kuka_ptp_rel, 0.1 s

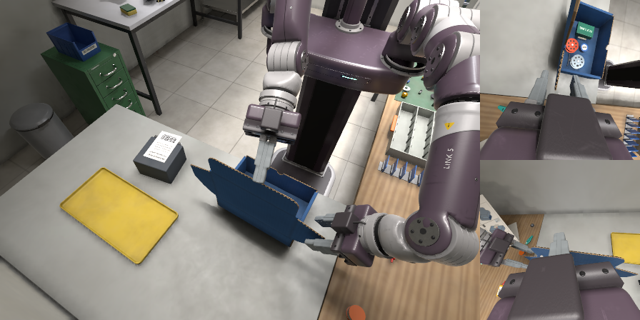R joints -23 14 45 79 27 -19 -21, 621 11 324, 84 20 -50, 23 -97 0, 0. L joints 9 73 -5 50 -146 -75 69, 607 149 192, -7 -56 -83, -100 2 8, 45. Torso joints 782. Base. Camera 857 102 710, -52 -29 -80, -49 87 0

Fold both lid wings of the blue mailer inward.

R: PTP_REL {A1 0.01, A2 -0.03, A3 0.03, A4 0.01, A5 -0.05, A6 0.00, A7 0.05}
L: PTP_REL {A1 -0.20, A2 -0.45, A3 0.12, A4 0.48, A5 -0.37, A6 0.36, A7 0.21}
L: GRIP(5.4)
